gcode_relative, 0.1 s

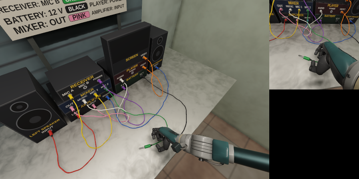R 328 -114 38, -13 51 -85, 97 25 0, 13, tips 17 27 106, 18 66 107, 6 43 74, -10 40 66, -21 39 60. Base. Camera 130 -9 651, 67 -3 -74, -5 -100 0

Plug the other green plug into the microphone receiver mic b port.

G91 G1 X-0.3 Y4.2 Z-4.0 A0.0 B0.0 C-0.2 S13.1
